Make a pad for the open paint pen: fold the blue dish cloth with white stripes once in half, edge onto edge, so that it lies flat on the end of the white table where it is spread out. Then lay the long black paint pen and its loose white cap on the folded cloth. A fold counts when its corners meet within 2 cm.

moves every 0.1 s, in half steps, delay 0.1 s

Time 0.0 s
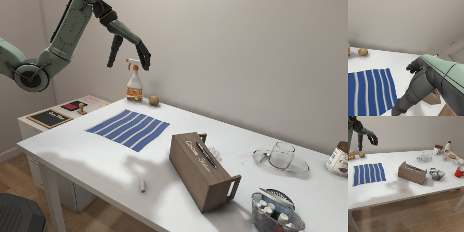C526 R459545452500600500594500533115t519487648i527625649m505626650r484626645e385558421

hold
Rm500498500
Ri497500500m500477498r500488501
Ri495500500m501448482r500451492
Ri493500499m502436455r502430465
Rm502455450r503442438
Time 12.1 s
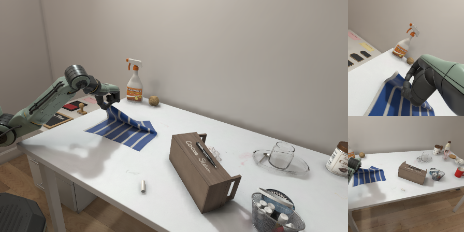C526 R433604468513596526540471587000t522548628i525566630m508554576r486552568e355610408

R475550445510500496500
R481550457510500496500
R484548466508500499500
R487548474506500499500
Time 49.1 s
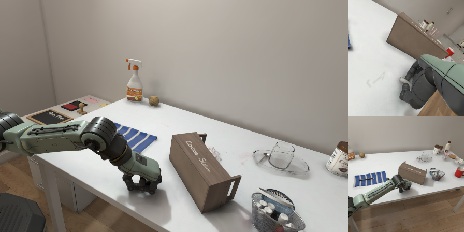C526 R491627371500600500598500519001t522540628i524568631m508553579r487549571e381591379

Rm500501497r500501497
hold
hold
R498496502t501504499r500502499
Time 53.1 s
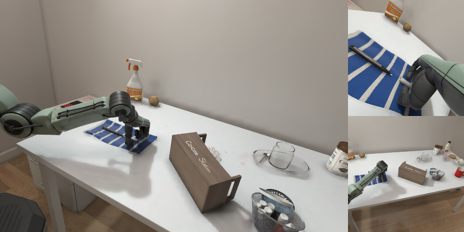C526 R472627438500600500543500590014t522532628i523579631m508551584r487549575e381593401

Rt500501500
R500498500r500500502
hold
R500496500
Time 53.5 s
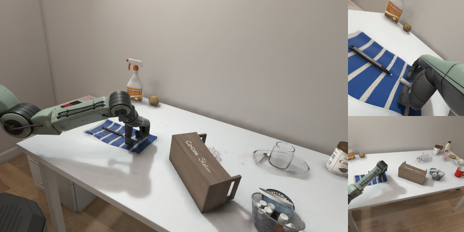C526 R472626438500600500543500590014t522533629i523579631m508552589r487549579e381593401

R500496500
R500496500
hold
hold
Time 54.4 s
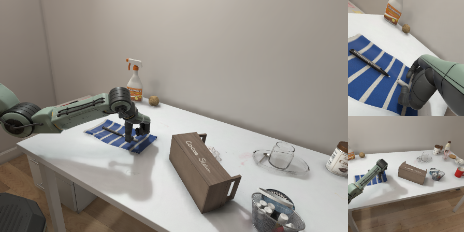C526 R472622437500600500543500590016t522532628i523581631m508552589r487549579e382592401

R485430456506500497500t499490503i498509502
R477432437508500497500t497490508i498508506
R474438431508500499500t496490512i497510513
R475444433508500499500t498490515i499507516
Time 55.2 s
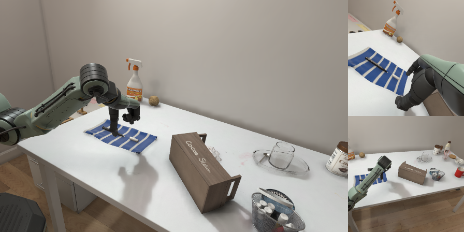C526 R463595416505599509544489589051t521508648i519604649m508552589r487549579e382591388

R493488485502500502500t500498500
Rt498498500
hold
hold
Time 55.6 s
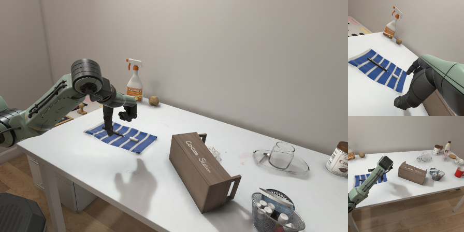C526 R462592412505599511543488589056t521505649i520607650m508552589r487549579e383590385

hold
hold
R500500500
hold
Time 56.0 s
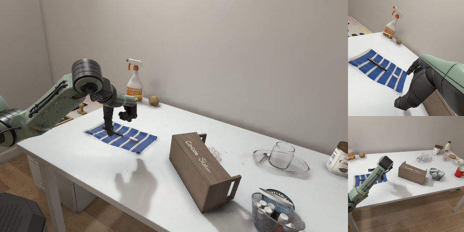C526 R462592412505599511543488589057t520504649i520607650m508552589r487549579e383590385

hold
hold
hold
hold
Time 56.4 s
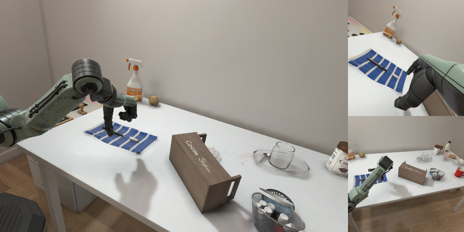C526 R462592412505599511543488589057t520504649i520607650m508552589r487549579e383590385

done
